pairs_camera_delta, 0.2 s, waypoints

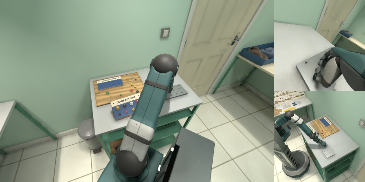R 226 15 1007, -20 52 83, 73 -49 48, 4, tips 18 34 106, 19 61 108, 7 44 74. Base. Head -60 46. Camera 748, 0 -70 -72

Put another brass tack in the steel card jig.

position x=+0 y=+0 z=+0 grip=-1 thumb thumb_x=+0 thumb_y=+0 thumb_z=+0 middle middle_x=+0 middle_y=+0 middle_z=+0 | base forward=+0 left=+0 turn_left=+0.0
